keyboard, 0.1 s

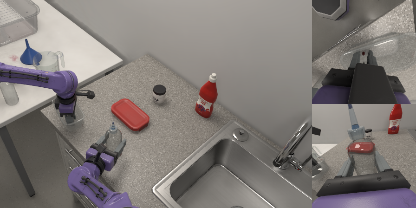R -74 900 655, 39 17 91, 92 0 -39, 60. L -261 950 778, 0 100 0, -4 0 100, 24. Camera 975, 6 73 68, 100 -8 0

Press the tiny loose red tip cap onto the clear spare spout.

R> x10
